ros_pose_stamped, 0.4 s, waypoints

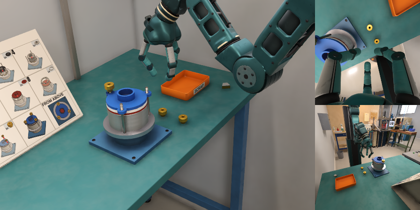R 509 -30 1036, 1 0 -100, -87 -49 0, 39, tips 0 -28 152, 24 14 152, -24 14 152. Base. Camera -68 735 1494, 54 -67 -51, -80 -59 -6
pose: {position: {x: 0.5094, y: -0.0303, z: 1.0360}, orientation: {x: -0.862, y: 0.507, z: -0.003, w: 0.001}}
gripper: {position: 0.0394}
thumb: {thumb_x: 0.0000, thumb_y: -0.0278, thumb_z: 0.1519}
index: {index_x: 0.0243, index_y: 0.0140, index_z: 0.1525}
middle: {middle_x: -0.0244, middle_y: 0.0141, middle_z: 0.1521}
base: {forward: 0.0000, left: 0.0000, turn_left: 0.000}

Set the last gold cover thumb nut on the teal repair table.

pose: {position: {x: 0.6040, y: 0.0712, z: 1.0482}, orientation: {x: -0.897, y: 0.442, z: -0.002, w: -0.001}}
gripper: {position: 0.0398}
thumb: {thumb_x: 0.0000, thumb_y: -0.0284, thumb_z: 0.1519}
index: {index_x: 0.0247, index_y: 0.0144, index_z: 0.1524}
middle: {middle_x: -0.0247, middle_y: 0.0137, middle_z: 0.1520}
base: {forward: -0.0002, left: 0.0000, turn_left: 0.000}
